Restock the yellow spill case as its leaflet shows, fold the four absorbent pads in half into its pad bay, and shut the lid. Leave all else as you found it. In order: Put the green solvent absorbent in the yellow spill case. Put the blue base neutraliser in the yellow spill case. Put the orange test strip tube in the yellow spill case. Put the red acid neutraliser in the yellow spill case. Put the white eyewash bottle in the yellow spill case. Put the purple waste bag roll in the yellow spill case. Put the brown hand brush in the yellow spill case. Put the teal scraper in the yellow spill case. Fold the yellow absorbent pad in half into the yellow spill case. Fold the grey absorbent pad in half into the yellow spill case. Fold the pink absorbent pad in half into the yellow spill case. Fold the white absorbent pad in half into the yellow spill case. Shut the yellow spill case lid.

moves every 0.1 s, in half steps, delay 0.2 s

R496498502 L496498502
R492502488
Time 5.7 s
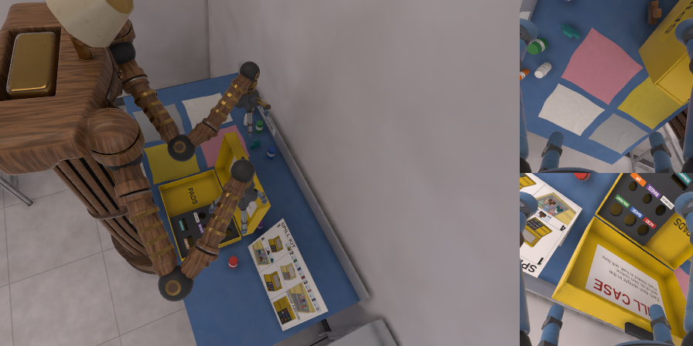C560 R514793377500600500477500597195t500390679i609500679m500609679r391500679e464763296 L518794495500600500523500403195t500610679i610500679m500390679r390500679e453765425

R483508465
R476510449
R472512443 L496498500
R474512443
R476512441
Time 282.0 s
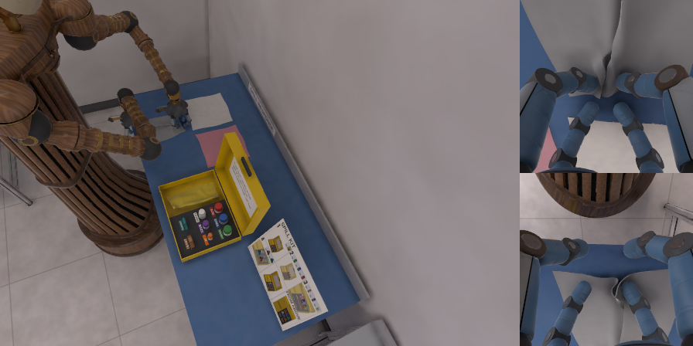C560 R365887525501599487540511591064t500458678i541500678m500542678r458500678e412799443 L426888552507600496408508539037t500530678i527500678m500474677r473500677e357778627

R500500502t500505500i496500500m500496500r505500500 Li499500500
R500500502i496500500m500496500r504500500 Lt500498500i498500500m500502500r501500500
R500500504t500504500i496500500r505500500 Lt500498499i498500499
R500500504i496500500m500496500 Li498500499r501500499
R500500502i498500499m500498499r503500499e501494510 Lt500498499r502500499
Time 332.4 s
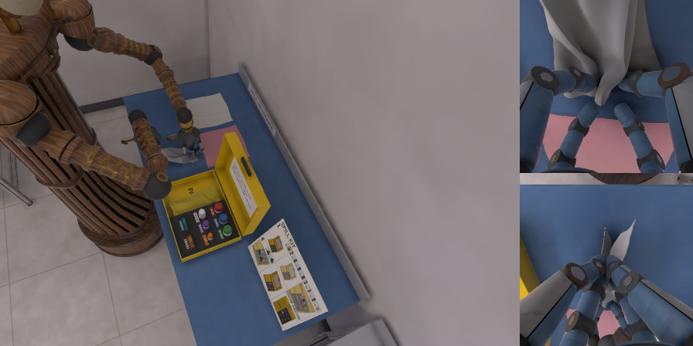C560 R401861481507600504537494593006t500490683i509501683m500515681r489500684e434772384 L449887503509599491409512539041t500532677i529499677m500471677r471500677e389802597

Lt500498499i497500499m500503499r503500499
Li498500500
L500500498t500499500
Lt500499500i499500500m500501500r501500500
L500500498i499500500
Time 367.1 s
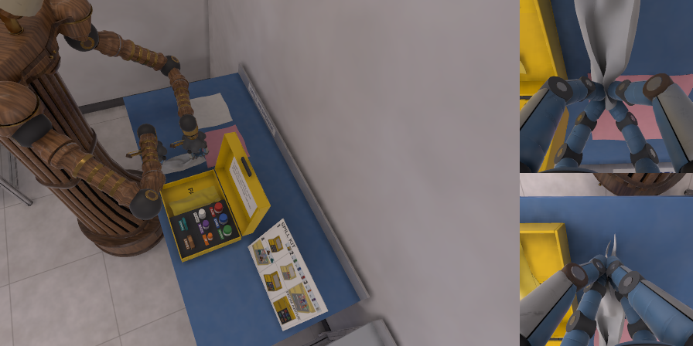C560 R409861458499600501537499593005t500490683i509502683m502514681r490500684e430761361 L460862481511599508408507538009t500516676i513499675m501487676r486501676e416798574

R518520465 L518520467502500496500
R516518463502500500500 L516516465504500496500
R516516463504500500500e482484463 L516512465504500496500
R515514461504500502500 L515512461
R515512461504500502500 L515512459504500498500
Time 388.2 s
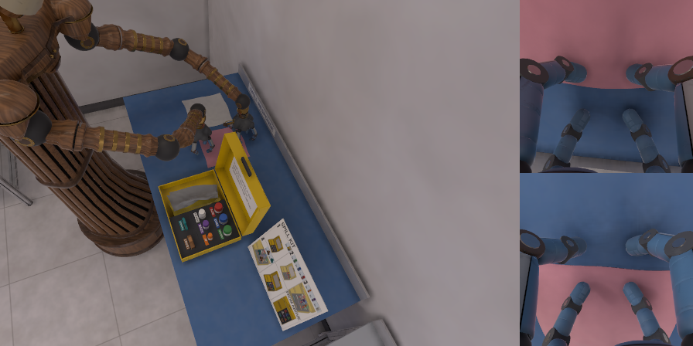C560 R460887508501599487540511591072t500454679i545500679m501546679r455500679e436770426 L523887533509599491409512539072t500546679i545500679m500454679r454500679e429776581

R505502478e503498492 L504504474
R505502478m497499501e503496492 L504504474
R505502478 L506504476
R508502476m496497501 L505504478t500498500
R508502476 L506504476
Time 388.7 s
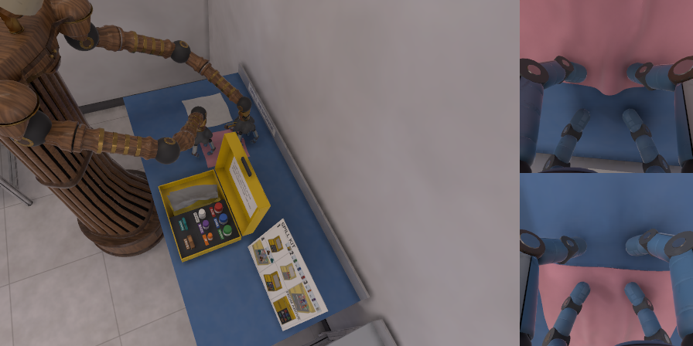C560 R461887503502599488539511591074t500454679i545500679m502548679r455500679e437769422 L524887528509599492409511539073t500547679i545500679m500454679r454500679e431776577

R508502476m495496500 L506504476
R505502478 L506504476t500497500
R505502478 L506504476
R505502480m496497499 L506504476t500496500e509500479
R505502482 L503504480t500496499
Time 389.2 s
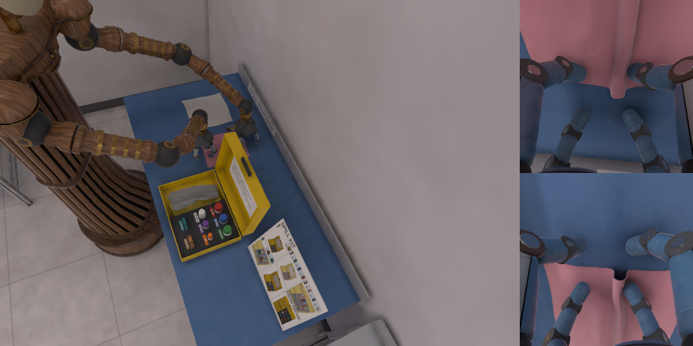C560 R463887499501599488539511591072t500454679i545500679m500546679r455500679e438769418 L526887524508599492409511539073t500547679i545500679m500454679r454500679e433776573

R503500486 L501504484
hold
Rm499499500
hold
Rm501500500
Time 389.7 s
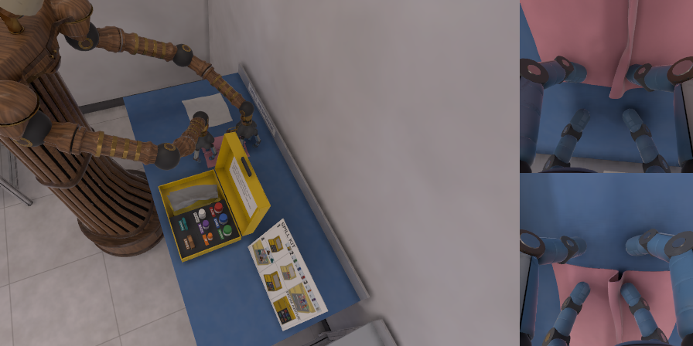C560 R464887496501599487540511591071t500454679i545500679m497544678r455500679e438769416 L527887521508599492409511539071t500545679i545500679m500454679r454500679e435775571

R500500498t500501500i498500500m502499500r502500500 Li497500499m500503499r503500499
Rt500504499i495500499m502496499r506500499 L497504492t500497499i494500498m500506498r506500498
R500500500r505500498
R500500500498500500500t500503499i496500499m501496499r505500499 L495502492496500498500r503500499
R502498498t500502499i497500499m501496499r503500499 L495502492
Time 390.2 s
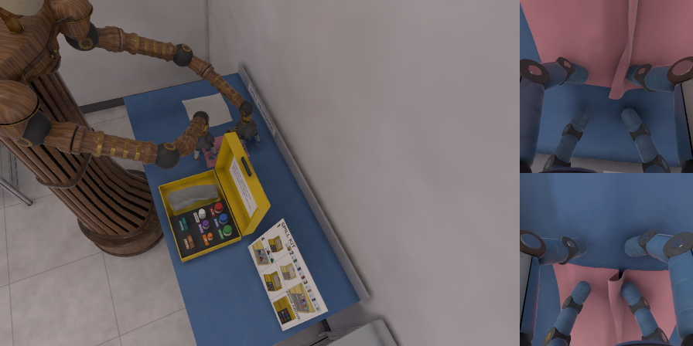C560 R465887496501599487540512591067t500456678i543500678m499543678r458500679e438769416 L527887521509599491409511539066t500544678i542500678m500458678r458500678e435775571

Rt500501500 Lr501500500
R500498498t500501500 L495500492496498496500
R500500500498500500500t500498501i502500501m500502501r498500501 L495500492
R502500500t500502501i498500501m500499501r502500501 L494502496498500498500
R500498502t500503501 L492502495t500500502i500500502m500500502r500500502
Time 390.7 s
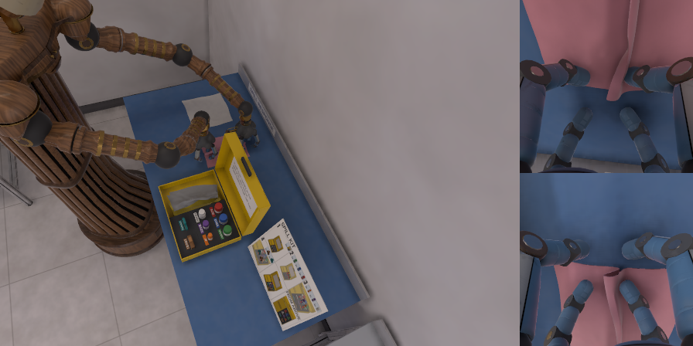C560 R465887496501599486540513591061t500459678i539500677m500539677r461500677e438769417 L526887520510599489409513538062t500541677i540500677m500460677r460500677e434776572

R500498502500500498500i497500501m500498502r503500501 L492502497498500498500t500495502i499500502m500501502r501500502
R500498502498500498500t500505500i496500500m500498501r504500500 L492500497t500494502i498500501m500502501r502500501
R502500502t500505500i496500500m500497501r504500500 L492502497t500497501i495500500m500505500r505500500
R502500502t500505500i495500500m500496500r504500500 L494504496496498498500t500496500i494500500m500506500r506500500
R500500502t500505500i495500500m499496501r505500500 L494504496t500501500i495500500r505500500
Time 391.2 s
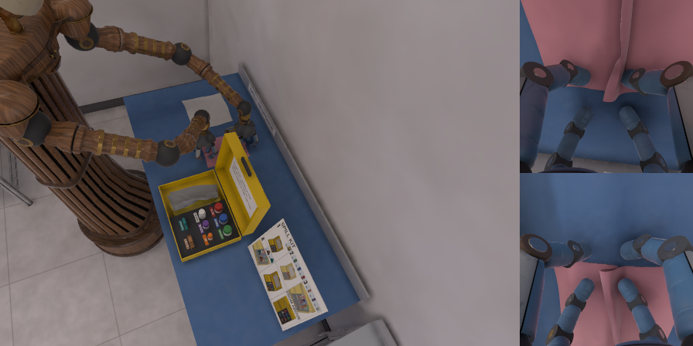C560 R466887497502599484540514591053t500463679i536500679m500536678r464500679e438769419 L525887521510599489409514539055t500536679i539500679m500461679r461500679e433776574

R500500502498500498500t500501500i499500500m499500500r501500500 L492504497t500501500i495500500m500505500r505500500
R500500502t500503499i496500498m499496499r505500498 L492504497498500498500i495500500m500506500r506500500
R500500502498500500500t500504500i496500500m499497500r503500500 L492502497496500498500t500501500i499500499m500502499r501500499
R500498502498500500500t500502499i497500499m499498499r503500499 L492502497t500499500i496500498m500504498r504500498
R500498502498500498500t500500501i501500501m499501501r499500501 L490502497496500498500t500498500i496500498m500503498r503500498
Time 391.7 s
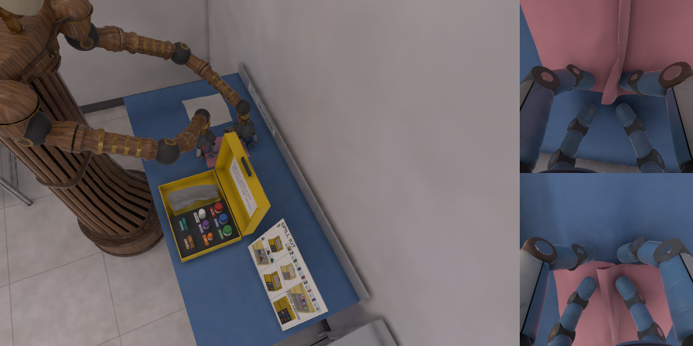C560 R467887498503599483540514591042t500469678i531500678m501530678r470500678e438769421 L524887521511599487409515538045t500534677i531500679m500469679r469500679e432777576

R500498502498500498500t500504501i497500501m500497501r504500501 L490502497t500499501i497500499
R498498502t500504501i497500501m500498502r503500501 L492502497
R498498502498500500500t500506500i495500500m500497501r505500500 L494502498
R500500502500500500500t500504499i495500499m500495500r505500499 L494502498t500502501i499500500m500501500r501500500
R500500502502500500500t500504498i495500498m500495498r505500498e499498508 L492500497500500500500t500502501
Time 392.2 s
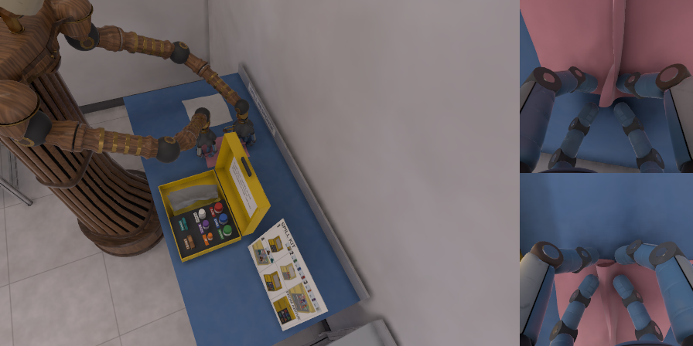C560 R467887499503598482540515590033t500474679i527500679m500527679r473500679e437769423 L523887521512598486409516538038t500529677i528500677m500472677r472500677e430778578

R500500500504500500500t500501500i499500500m500499500r501500500 L492500497504500500500i499500500r501500500
R498500500504500502500t500504500i496500500m500496500r504500500 L492502497506500502500i499500500m500501500
R498498502506500502500i497500501r503500501 L492500497506500502500r501500500
R500498502506500502500t500505500i496500500r504500500 L492500499506500502500t500502503i500500502m500500502r500500502
R500498502506500502500i495500500m501496500r505500500 L492500499506500502500t500496503i494500502m500505502r506500502
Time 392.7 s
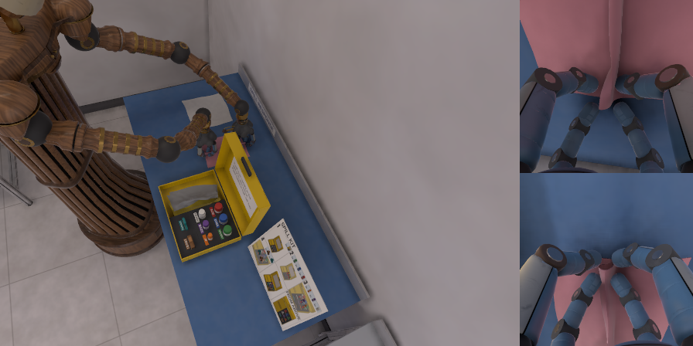C560 R467888500502599484540514591023t500479679i522500679m499522678r478500679e437768424 L522888521511599488409514538035t500528676i527500677m500473677r473500677e430778578

R500498500506500502500t500502499i497500498m500497498r504500498 L492500499506500502500t500501502i498500501m500502501r502500501
Rt500502499i495500498m500495498r505500498 L494500500t500499502i495500500m500505500r505500500
R500498498t500503499m500495498r505501498 L498500500t500498502i494500500m500506500r506500500
L498498500t500499502i495500500r505500500
R498498500 Lt500497501i494500500m500506500r506500500
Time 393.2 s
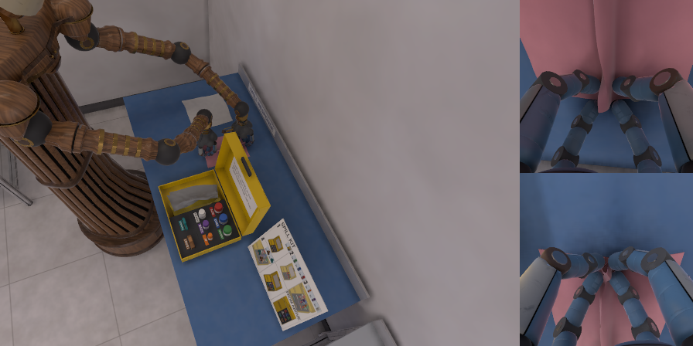C560 R468887501500599488539511591015t500483678i517500677m501518678r482499678e437769421 L521888522509599492409511539027t500523677i523500679m500477679r477500679e432777576

Lt500495500i494500499m500506499r506500499
Ri499500500 Lt500500501i494500500m500506500r506500500
R498498498r502500499 Lt500501500i494500500m500506500r506500500
Li495500500m500505500r505500500
Rm499498499 Li494500499m500507499r507500499
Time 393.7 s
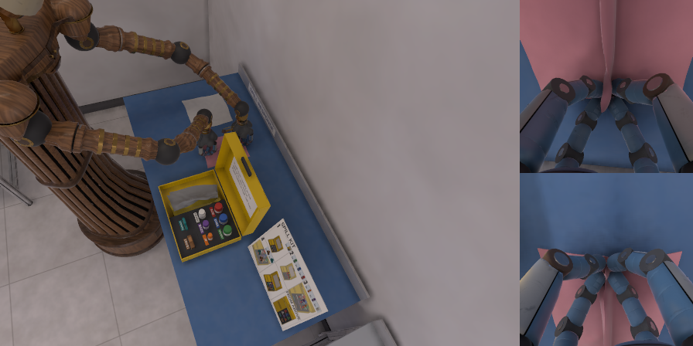C560 R468887501500599488539511591011t500485678i515500677m501516677r485500678e437769421 L521888522508599492409511539015t500520679i515500679m500485679r485500679e432777576

Lt500501500i493500499m499508499r502499499
Li492500500m499509500
Li491500500m499509500
Li491500499m499506497r503498499
Rt500503499i495500498m499494498r506500497 Lt500496499i492499494m499510494r509498496
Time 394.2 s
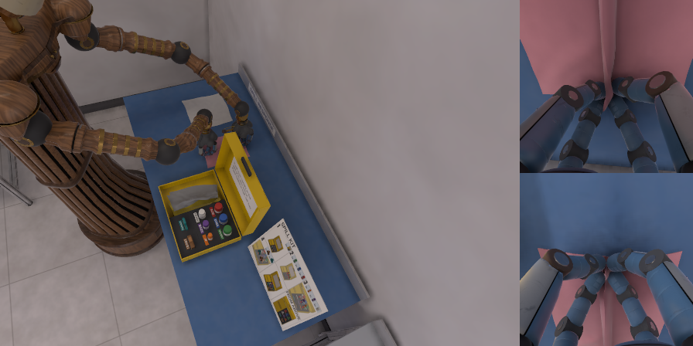C560 R468887501500599488539511591011t500485678i515500677m501515677r485500678e437769421 L521887522509599492409511539013t500522679i510501682m501489682r486502680e432776576

R498498498t500504498i494500497m500493497 Lt500492497i488499491m500515491r514497493
Rr507500497 L498502498i488499490m501517491r514498492
Rt500504498 L498500498i486499492m500517492r514497493
R498496498 L496498498
Rr505501497
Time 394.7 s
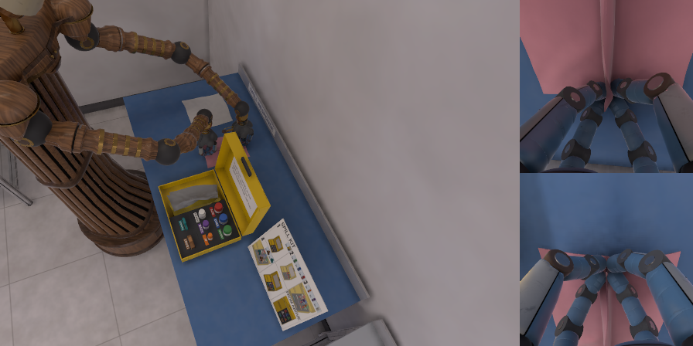C560 R468887501500599488540511591008t500486677i514500677m502514677r487499677e438769421 L522887522509599492409511539010t500519678i510501681m501490682r487503680e432777576

R498494498m498494497 L496494498
R498490498 L496490498m499517492
R498484500 L498486498
R496482500 L498482498
R496478500 L498478498i485498493
